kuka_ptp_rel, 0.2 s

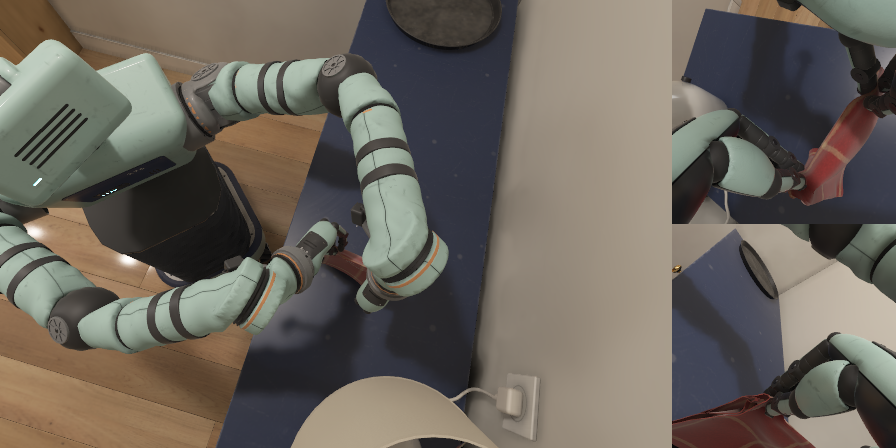R joints 121 3 -39 53 120 -83 -23, 510 281 952, 8 35 -93, -43 86 29, 0, tips 9 33 106, 18 40 105, 2 43 108. L joints -34 146 73 66 157 -114 -5, 600 321 952, -15 51 -85, -38 76 53, 0, tips 13 -33 105, 18 -42 105, 4 -37 105. Torso joints 54. Camera 645 183 1525, -27 20 -94, 50 87 4

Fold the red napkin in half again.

R: PTP_REL {A1 0.12, A2 -0.13, A3 -0.03, A4 -0.14, A5 -0.03, A6 0.07, A7 0.00}
R: SET_thumb({thumb_x -0.7, thumb_y -4.7, thumb_z 6.0})
R: SET_index({index_x 0.3, index_y 3.9, index_z 3.0})
R: SET_middle({middle_x -0.4, middle_y 1.3, middle_z 1.2})
